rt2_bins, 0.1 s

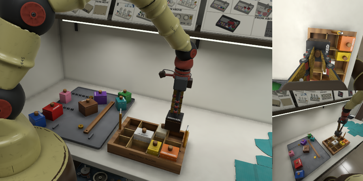R 670 -115 1043, 0 0 -100, -84 -54 0, 19. Base. Camera -55 -549 1545, 65 61 -45, 71 -70 6

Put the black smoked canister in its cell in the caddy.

0 129 126 120 128 128 128 255 128 128 128
